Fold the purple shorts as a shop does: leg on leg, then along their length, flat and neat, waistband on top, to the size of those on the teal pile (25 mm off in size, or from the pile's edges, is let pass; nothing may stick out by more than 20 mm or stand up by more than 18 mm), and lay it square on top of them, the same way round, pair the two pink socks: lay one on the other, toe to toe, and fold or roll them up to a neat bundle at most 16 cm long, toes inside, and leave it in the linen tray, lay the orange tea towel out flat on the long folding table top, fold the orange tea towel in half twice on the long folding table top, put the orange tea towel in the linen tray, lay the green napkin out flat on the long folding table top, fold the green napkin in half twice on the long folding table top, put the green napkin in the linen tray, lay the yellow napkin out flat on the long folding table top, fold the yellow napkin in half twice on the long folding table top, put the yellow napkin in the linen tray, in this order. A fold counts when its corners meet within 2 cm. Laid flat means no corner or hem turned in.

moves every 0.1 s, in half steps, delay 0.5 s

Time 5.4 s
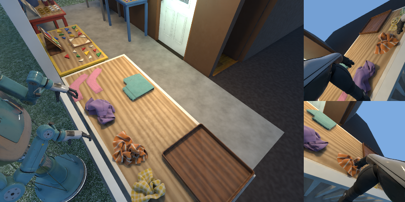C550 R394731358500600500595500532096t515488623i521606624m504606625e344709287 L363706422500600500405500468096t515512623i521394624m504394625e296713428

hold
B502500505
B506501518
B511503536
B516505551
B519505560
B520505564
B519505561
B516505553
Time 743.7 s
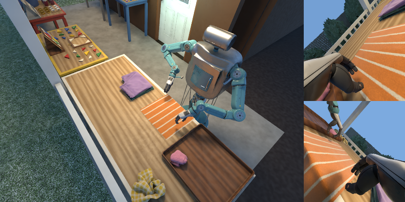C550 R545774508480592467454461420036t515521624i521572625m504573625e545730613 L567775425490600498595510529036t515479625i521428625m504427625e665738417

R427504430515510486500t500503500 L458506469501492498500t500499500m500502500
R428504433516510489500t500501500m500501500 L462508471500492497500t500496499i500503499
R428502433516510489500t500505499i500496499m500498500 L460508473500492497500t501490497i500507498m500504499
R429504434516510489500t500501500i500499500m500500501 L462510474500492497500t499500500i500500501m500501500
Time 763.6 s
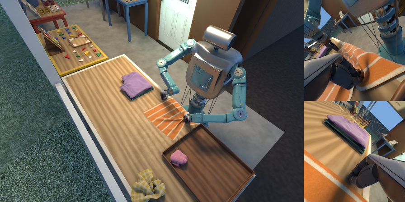C550 R536788496498600497445501584000t513542623i521547624m504547623e531723541 L584787432499600497541498409000t518466624i522452625m505456623e661727409

R500496500500492500500 L500500500500492500500
R500494500501484498500t504515493i499491495m501499498 L500500500500482500500
R500490500503476500500t503502499i500503500m500507501 L500500500502472501500e521492496
R498488499503470500500t502490501i501513501m500511501 L500498500502466501500
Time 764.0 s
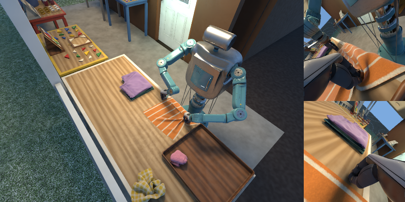C550 R536788496498600497445501584000t513542623i521548624m504547623e531723541 L584787432499600497541498409000t518466624i522452625m505456623e661727409

R498486499501466498500t501488502i500514501m500514502 L498496499502464501500
R498488499501466498500i499511501 L500498500503462500500
R498488499501466498500 L500498500503462500500
R498488499503466500500 L500498500503462500500
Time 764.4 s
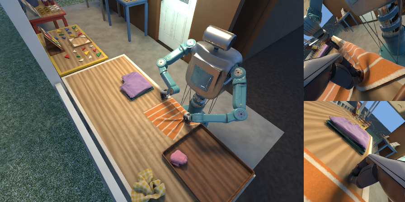C550 R536787496498600498439501579000t514543623i522548624m504548623e530722542 L583787432499600497549498413000t517466624i522452625m505456623e663726409

R498488499503466500500m500501500 L498498499502462501500
R498490496501466498500 L498500499502462501500
R498490496500464500500e487476510 L498500499500462500500
R498490496500462500500 L499500502500462500500
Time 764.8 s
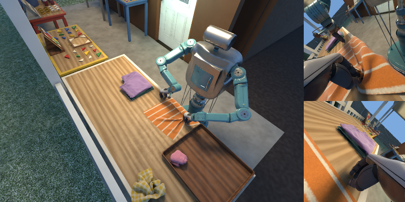C550 R536784496499600499422500562016t515532624i521562625m504562625e527718544 L583787432500600498570499429000t517466624i522452625m505456623e669725408

R499492492500462500500 L499500502500462500500
R498492489500464500500 L499500502500462500500
R498492486500464500500 L498500499500462500500
R498492486500462500500e489476512 L498500499502462501500
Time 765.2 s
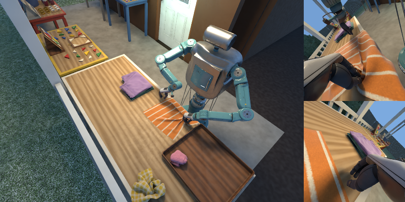C550 R535782495500600500409500541018t515531624i521563626m504563625e525714546 L583787432500600500587500450000t517465624i522452625m505456623e673726409

R497492488500462500500 L497500500500462500500
R497492488498462499500 L499500502500462500500
R495492486498462499500 L498500503500462500500
R492494487500462500500 L499500502500462500500
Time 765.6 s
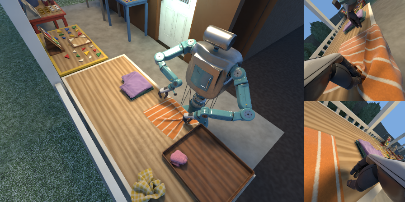C550 R535780493500600500401500515018t515531624i521563626m504563625e523710548 L583787432500600499597500476000t517465624i522452625m505456623e676728410

R492494487500462500500e491476518 L497498500499462502500
R492494487500462500500 L498498499499462502500
R490494487500464500500 L498500499500462500500e488522516
R490494487500464500500 L499502502500462500500
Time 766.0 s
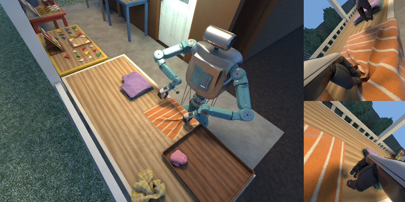C550 R534779491500600500401500487018t515531624i521563626m504563625e521706552 L583787432500600500600500503000t516465624i522452625m505456623e677732413

R488494486498462499500 L497502500500462500500
R488494486498464499500 L500500500500464500500
R490496487500470500500 L500500500500470500500
R493496490500480500500e497486508 L500500500498480499500
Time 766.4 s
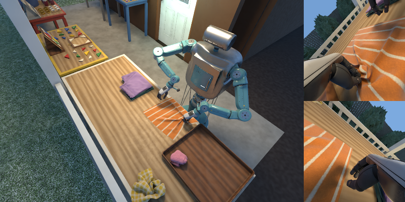C550 R533777488500600500408500460018t515531624i521563626m504563625e519701556 L582786432499600500595501531000t516465624i522452625m505456623e675738417

R496498495500490500500 L500500500498490499500
R498500499 L500500500
hold
hold
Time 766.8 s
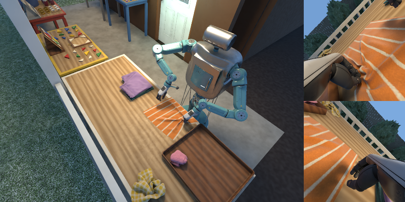C550 R530776485500600500422500438018t515531624i521563626m504563625e518698560 L582786432499600500584500554000t516465624i522452625m505456623e672743421

hold
hold
hold
hold
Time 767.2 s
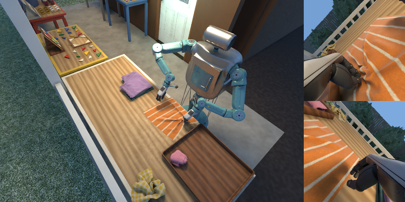C550 R530776484500600500426500432018t515531624i521563626m504563625e518697561 L582786432500600500580500560000t516465624i522452625m505456623e671744422

L500498500t502477491i497515493m500503498
L499496502t501488496i499503498m499494501
L499494502t499500500i500489501m499486502
L499494502502500501500t499506500i500485500m499486501
Lt499508501i499485499m500484501
Li499492500m500491501
Lt500502501m500496501
Li500501500
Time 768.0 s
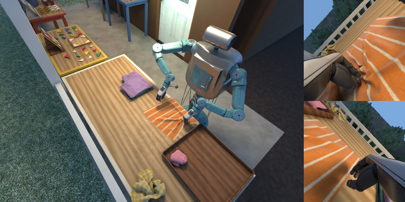C550 R530776484500600500426500433018t515531624i521563626m504563625e518697561 L582786432500600500580500560000t516463623i522449625m504450624e671744422

Li500501500
hold
L500494497
L499474492500500497500
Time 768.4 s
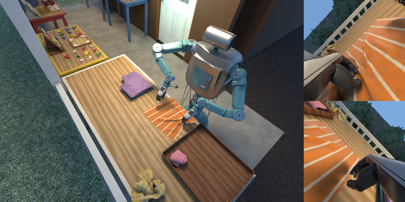C550 R530776484500600500426500433018t515531624i521563626m504563625e518697561 L582785432499600500580500560019t515470624i521436625m504436625e671744422

L496460485500502497500
R500502500 L488462479500506500500
L479474474500510500500
L470482467500512500500e482476481
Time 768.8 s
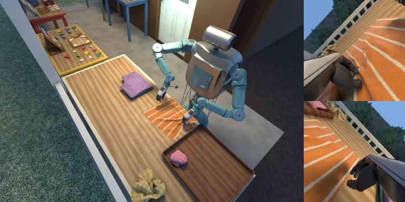C550 R530776484500600500426500433018t515531624i521563626m504563625e518697561 L582785432499600500580500560018t515470625i521437625m504436625e671743422

L465488466500512500500
L477492480500508500500
L492496494
L500500500
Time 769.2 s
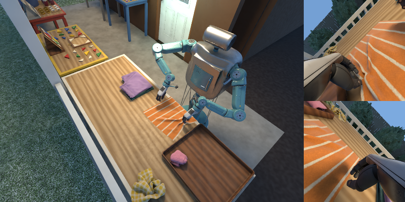C550 R530776484500600500426500433018t515531624i521563626m504563625e518698561 L580778428500600500582500557018t515470625i521437625m504437625e669740419

hold
hold
hold
hold
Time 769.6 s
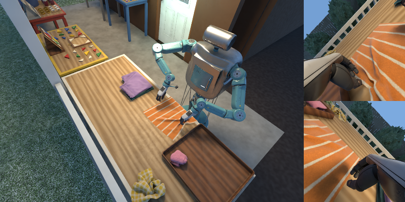C550 R530776484500600500426500433018t515531624i521563626m504563625e518697560 L575776424500600500586499552018t515470625i521437625m504437625e666737416

hold
hold
hold
hold
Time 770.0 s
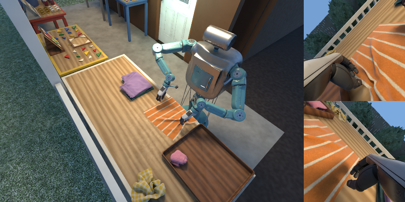C550 R530776484500600500426500433018t515531624i521563626m504563625e518697560 L575776424500600500585500552018t515470625i521437625m504437625e666737416

hold
B502500500
B511503497
R500500500 B524507493
B534510490
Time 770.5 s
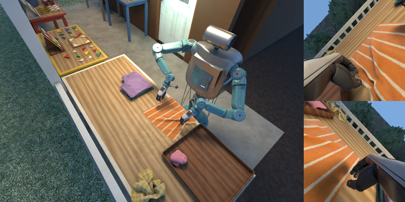C550 R530776484500600500426500433018t515531624i521563626m504563625e518697560 L575776424500600500585500552018t515470625i521437625m504437625e666737416

B535509491
B525506494
hold
hold
hold
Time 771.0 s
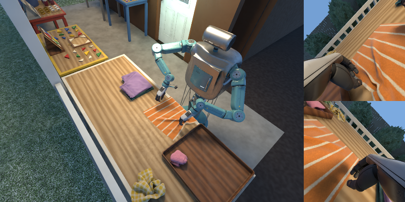C550 R525776480500600500425500434018t515531624i521563626m504563625e513697555 L570776419500600500586500551018t515470625i521437625m504437625e658737409

hold
hold
hold
hold
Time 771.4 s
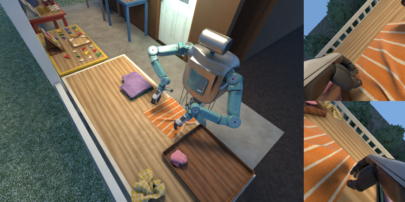C550 R518776474500600500424500435018t515531624i521563626m504563625e509697551 L562776413501600500587499550018t515470625i521437625m504437625e653737403

R484500478500498500500 L490502487
R465504456499496502500 L477506470499502502500
R450510440499492502500 L466510459
R441518435499490502500e506504459 L462516454499502502500
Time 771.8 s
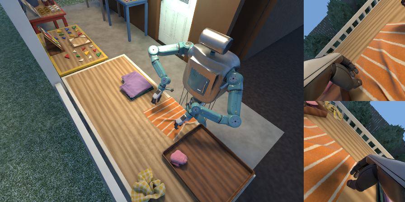C550 R519776475500600500424500435018t515531624i521563626m504563625e509697552 L563776413500600500587500550018t515470625i521437625m504437625e653737403

R439524439497492500500 L461524458500504503500
R441530448496492502500 L465532463
R457536465 L474536475
R472536481 L484536485499500502500
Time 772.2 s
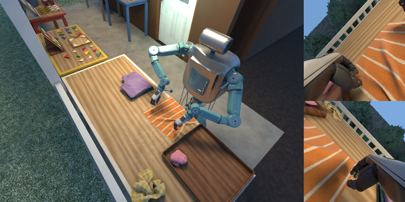C550 R514777469499600500426499433018t515531624i521563626m504563625e510698547 L560777410500600500587500549018t515470625i521437625m504437625e651737403

R485524494e507510488 L492524494
hold
hold
hold
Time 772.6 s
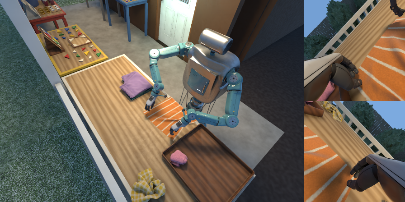C550 R502782457499600499430498429018t515531624i521563626m504563625e512701539 L552782401499600500588501547018t515470625i521437625m504437625e646738404

hold
hold
R500502500 L501500498
L500502500
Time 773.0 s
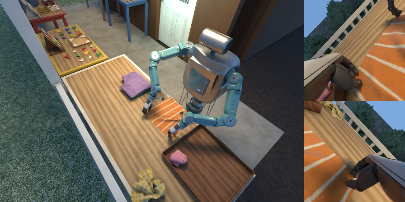C550 R499786455498600498430498429018t515531624i521563626m504563625e513703538 L550786400499600499588502547018t515470625i521437625m504437625e646738405

R500504500 L500504500
L500504500
R500502500
R500502500 L500502500
R500504500 L500504500
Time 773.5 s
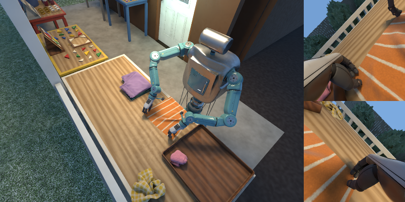C550 R499786456498600498430497429018t515531624i521563626m504563625e513703538 L550787400498600499588502547018t515470625i521437625m504437625e646738405

hold
hold
hold
R498502499 L494500498
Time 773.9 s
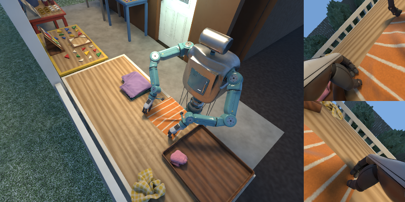C550 R499787456498600498430497429018t515531624i521563626m504563625e513703538 L550787400498600499588502547018t515470625i521437625m504437625e646739405

R496502499 L486502495
R491504498 L480502490
R484504498 L472502487
R481504496503500500500 L469504484
R479502494 L466504485
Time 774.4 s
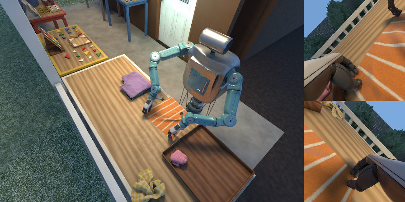C550 R499787456498600498430497429018t515531624i521563626m504563625e513703538 L550788400498600499588502547018t515470625i521437625m504437625e645739406

R476502495 L466504485499500502500
R476502495 L466504485t500499499
R475502494 L466502485
R473504492 L465502483
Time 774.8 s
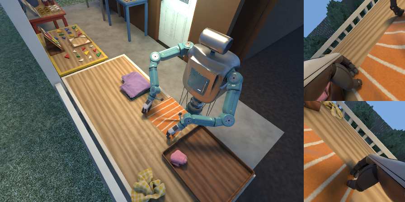C550 R497788455498600498430498429018t515530624i521563626m504563625e513704537 L546788398499600499588502547018t515470625i521437625m504437625e640738406

R472504491 L465502483
R470502490 L465502483t501499500
R467502490 L466502485
R467502488 L464502485
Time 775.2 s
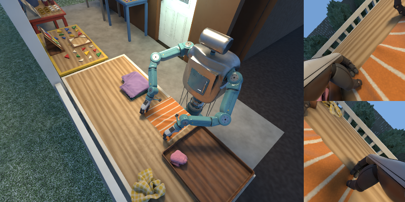C550 R492788454499600499430499429019t515530625i521563626m504563625e514704535 L539788395498600499588502547019t515470624i521437625m504437625e633737408

R470502487t499502499 L470502487
R474502491 L477502490
R485502494 L486502492
hold
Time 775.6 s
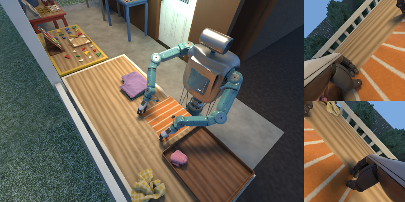C550 R486788452499600500430499429019t515529625i521563626m504563625e515704532 L531788391498600499588502547018t515470624i521437625m504437625e625735410

Rt500501500
L500502500
hold
hold
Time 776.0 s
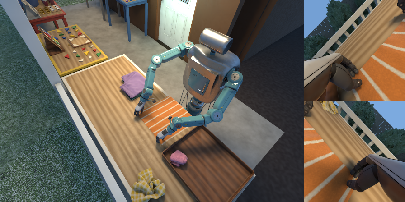C550 R481788450499600499430499429018t515531624i521563626m504563625e516706529 L526788389498600499588502547018t515470624i521437625m504437625e619732412

R498502499
Ri501500500 Lt500499501
Rt501500500
hold
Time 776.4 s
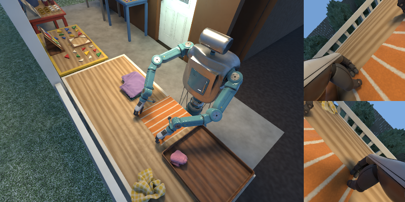C550 R481788450499600499430499429018t515531624i521563626m504563625e516706529 L525788389498600499588502547018t515470624i521437625m504437625e619732412

hold
hold
Rt500500501i499501500
Lt500500499
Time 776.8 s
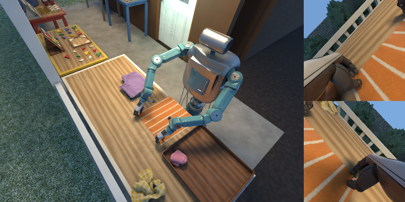C550 R480788450499600499430498429018t515531624i521563626m504563625e516706529 L525788389498600499588502547018t515470625i521437625m504437625e619732412

hold
hold
hold
Rt501499500i500499500
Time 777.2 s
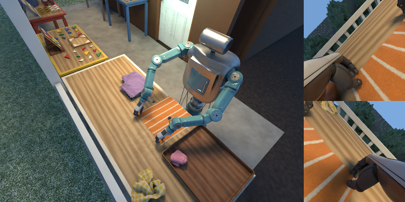C550 R480788450499600499430498429018t515531625i521564626m504563625e516706529 L525788389498600499588502547018t515469625i521437625m504437625e619732412

hold
Rt501499499
hold
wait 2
R498488499 L500490500
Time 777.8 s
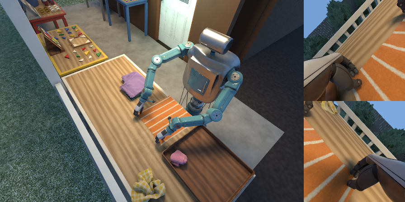C550 R480788450499600499430499429018t515531625i521563626m504563625e516706529 L525788389498600499588502547018t515470624i521437625m504437625e619732412

R500478497498500499500 L500480500
R500480497 L500480500
R500492500
hold
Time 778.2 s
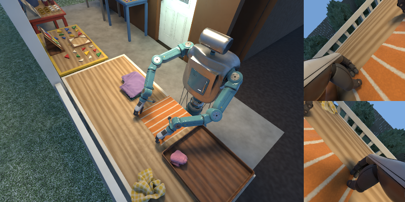C550 R480788450499600499430498429018t515530624i521563626m504563625e516706529 L525788389498600499588502547018t515470624i521437625m504437625e619732412

L498500499
hold
hold
R519490514t500497501i500504500m500503500 L518490513501498498500t500503500i500497500m500497500
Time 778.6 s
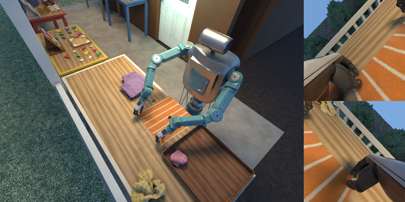C550 R480785450499600498430498429019t516530624i521563626m504563625e516704530 L526785389498600499588502547018t515470624i521437625m504437625e620732411

R541480529500502500500t500491501i500509500m500509500 L538480526t500509500i500491500m500491500
R562472544500504500500t500486500i500514500m500514500 L563472543501496498500t500514500i500486500m500486500
R576470555t500483500i500517500m500517500e479470562 L579470552501496498500t500517500i500483500m500483500
R583476563501504498500t500482500i500518500m500517500 L585476557502496497500t500518500i500483500m500483500
R583484565504506498500t500482500i500518500m500517500 L587482558502496497500t500518500i500483500m500483500
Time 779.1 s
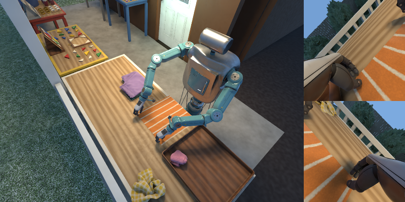C550 R481785450499600499430498429019t516530624i521563626m504564625e515703532 L526785389498600499588502547018t515470624i521437625m504437625e621732411

R583492565504506498500t500482500i500517500m500517500e492496547 L587492561502494497500t500518500i500485500m500483500e571512489
R586498565501508498500t500483498i500515499m500518500 L590500560501494498500t500518499i500486500m500482500
R587506563501510498500t500489498i500510498e498510529 L590506560501494498500
R587514563501512498500 L588510559i500493499
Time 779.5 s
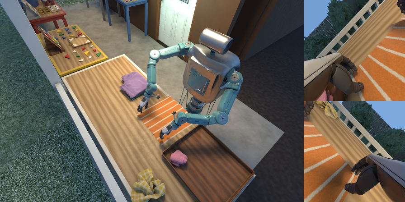C550 R494779459498600498429498430052t515514625i521580626m504580625e510698545 L539779398499600499587502550051t515486624i521420625m504420626e636736406

R589522562501512498500 L588518559501496498500
R587526561501512498500t500499500e506536502 L585522559501494498500
R571524549503510500500t500499500 L571522549
R548518533503508500500 L552518531501496498500
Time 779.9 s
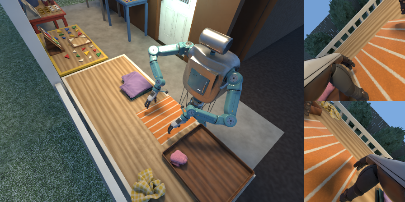C550 R512777473499600499425498434096t515492624i521603625m504603626e509699553 L558778410499600500585501553096t515509624i521399625m504397626e651739405

R525510516 L526510515
L508504506
hold
hold
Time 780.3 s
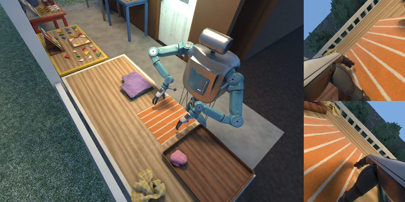C550 R530782486499600499419499441096t515488623i521601626m504606626e510706555 L575781422499600500583501556096t515512623i521396625m504394626e665742407

L500500500
hold
hold
hold
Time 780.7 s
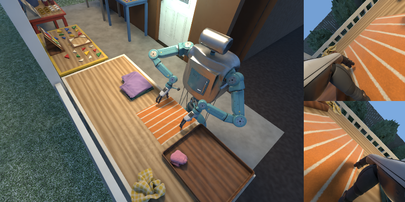C550 R535783489499600500418499443096t515488623i521601626m504606626e511708554 L580783425499600501582500557096t515512623i521396625m504394626e667742408

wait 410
R500508500 L503508500
R498516499 L504518501
R498520499 L507524500498502499500
R501518498 L506520499
R501512498 L503512500
hold
hold
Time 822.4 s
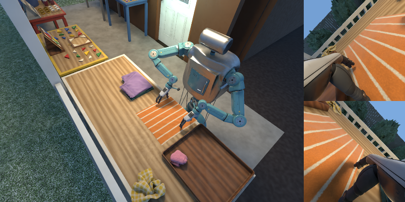C550 R535784489500600500418500443096t515488623i521601626m504606626e511709554 L581784425500600501582500557096t515512623i521396625m504394626e668742409

hold
hold
R500502500 L500504500
R500506500 L500508500
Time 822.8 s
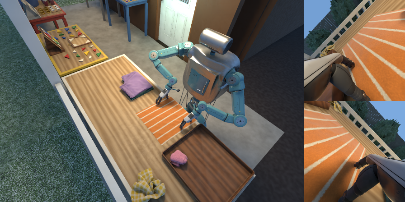C550 R535787488500600500418500443096t515488623i521601626m504606626e512710554 L582787425500600500583500556096t515512623i521396625m504394626e669743409

R500508500 L500510500
R500508500 L500508500
R500510500 L500510500
R500510500500500500500
Ri501506498 L500508500501500498500
Rm501500500
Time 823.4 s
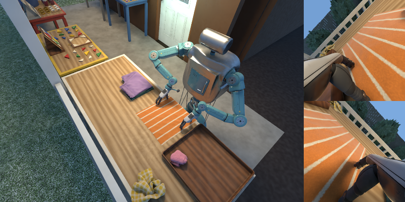C550 R534788488500600500418500443096t515488623i521601626m504606626e512711554 L582788425500600500583500556096t515512623i521396625m504394626e669743409

Ri501507498 L500508500
Ri500503499
Lm501499500
Rt500501500i500499500
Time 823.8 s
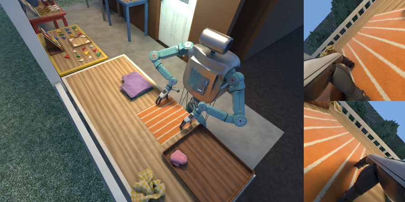C550 R535789488498600499418498443096t515487623i521601626m504606625e512711554 L582789425499600499583501556096t515512623i521396625m504394625e670743410

Lt501500500
hold
Rt500502501 L500508500
Rm501499501
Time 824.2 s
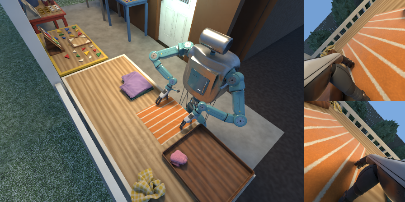C550 R534789488498600499418498443096t515487623i521607624m504607625e512711554 L582789425499600499583502556096t515512623i521396625m504394625e670743410

hold
hold
Rm501499501 Lm500499501
hold
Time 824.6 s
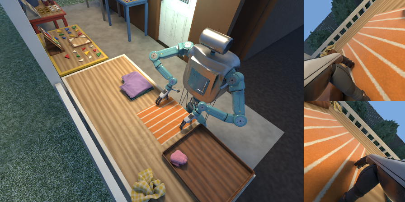C550 R534789488498600499418498443096t515487622i521606624m504607625e512712554 L582789425499600499582502557096t515512623i521396625m504394625e670743410

Rt500502501
hold
Lt501499499
hold
Lt501498499
Lt500500501
Lt499501501
hold
